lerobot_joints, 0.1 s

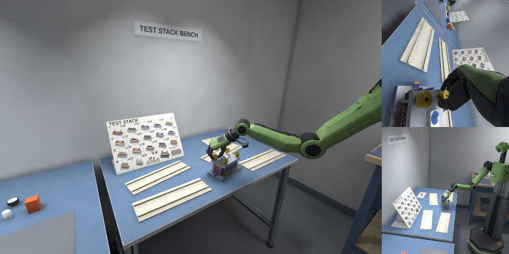R joints 34 3 71 -62 -33, 690 -211 111, 17 -37 -91, 91 41 0, 21, tips 15 28 125, 24 63 126, 6 64 127, -10 40 66. Torso joints 790. Base. Camera 539 613 559, 32 -89 -32, -94 -33 1
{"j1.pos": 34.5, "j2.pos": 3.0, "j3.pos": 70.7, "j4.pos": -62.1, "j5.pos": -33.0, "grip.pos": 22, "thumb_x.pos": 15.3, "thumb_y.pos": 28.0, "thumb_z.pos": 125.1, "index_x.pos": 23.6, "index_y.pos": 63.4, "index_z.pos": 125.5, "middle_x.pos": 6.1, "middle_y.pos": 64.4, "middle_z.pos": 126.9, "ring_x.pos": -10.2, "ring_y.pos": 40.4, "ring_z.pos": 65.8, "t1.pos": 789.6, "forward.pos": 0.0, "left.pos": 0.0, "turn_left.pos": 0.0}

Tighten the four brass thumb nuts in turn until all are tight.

{"j1.pos": 34.5, "j2.pos": 3.1, "j3.pos": 70.6, "j4.pos": -62.0, "j5.pos": -32.3, "grip.pos": 6, "thumb_x.pos": 16.3, "thumb_y.pos": 42.0, "thumb_z.pos": 120.1, "index_x.pos": 22.6, "index_y.pos": 60.4, "index_z.pos": 123.5, "middle_x.pos": 6.1, "middle_y.pos": 56.4, "middle_z.pos": 121.9, "ring_x.pos": -10.2, "ring_y.pos": 40.4, "ring_z.pos": 64.8, "t1.pos": 789.6, "forward.pos": 0.0, "left.pos": 0.0, "turn_left.pos": 0.0}
